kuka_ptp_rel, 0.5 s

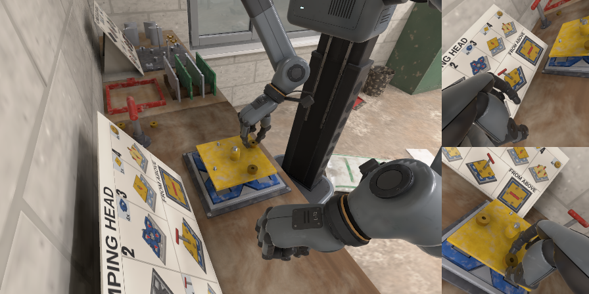R joints 105 13 -125 109 57 -66 154, 465 59 864, 0 2 -100, 93 -37 -1, 10, tips 16 28 123, 25 64 124, 6 45 64, -14 43 57. L joints 68 55 -100 40 -20 52 93, 687 326 916, 0 0 -100, -57 82 0, 24, tips 17 -19 124, 26 -74 125, 6 -44 75, -13 -41 66. Torso joints 712. Camera 907 402 1324, -51 -55 -66, -75 66 2

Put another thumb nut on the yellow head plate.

R: PTP_REL {A1 -14.53, A2 -0.83, A3 15.49, A4 -10.67, A5 10.06, A6 -22.39, A7 8.24}
R: GRIP(0.0)
L: PTP_REL {A1 0.32, A2 0.40, A3 -0.06, A4 0.66, A5 -0.26, A6 -0.15, A7 0.36}
L: GRIP(24.0)
SET_torso({t1 -2.1})
